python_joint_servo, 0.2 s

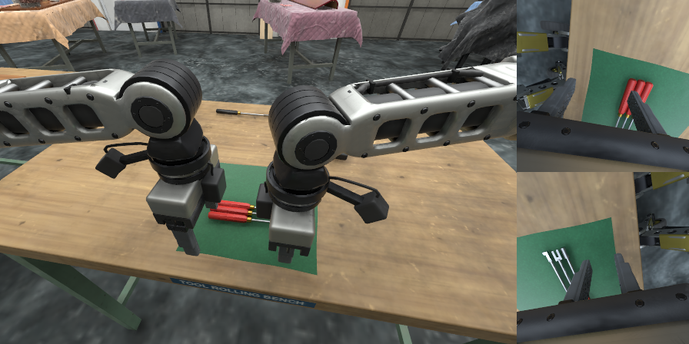R joints 99 22 -94 123 96 -85 17, 302 -32 891, 0 0 -100, -99 12 0, 34. L joints 90 38 -83 127 95 -96 -8, 321 104 906, 0 0 -100, 99 -12 0, 78. Torso joints 328. Base. Camera 123 4 1207, 73 3 -68, 5 -100 0
right.servo_j([1.723, 0.393, -1.645, 2.142, 1.677, -1.486, 0.292])
right.gripper.move(0.034)
left.servo_j([1.574, 0.664, -1.448, 2.210, 1.652, -1.668, -0.144])
left.gripper.move(0.078)
torso.move(0.328)
base.move(0.000, 0.000, 0.000)

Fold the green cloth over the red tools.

right.servo_j([1.722, 0.391, -1.664, 2.143, 1.665, -1.470, 0.294])
left.servo_j([1.542, 0.648, -1.478, 2.216, 1.598, -1.645, -0.128])
left.gripper.move(0.074)
